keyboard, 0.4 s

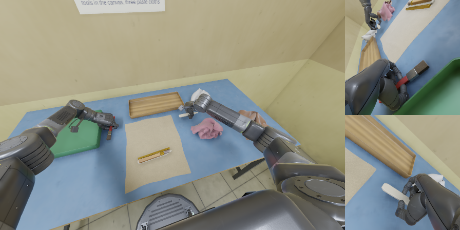R 107 572 516, 0 100 1, -25 -1 97, 7, tips 18 31 107, 18 62 108, 7 45 62, -10 43 56, -22 41 51. L -372 604 426, -1 99 12, -99 1 -13, 4, tips 18 -33 106, 18 -60 107, 6 -44 67, -9 -40 59, -21 -40 54. Base. Camera 600, 1 74 67, 100 -1 0

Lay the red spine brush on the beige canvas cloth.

R> x7 L> d2 r11 x4 middle 0 -1 -3 ring 0 -1 -2 little 0 -1 -2
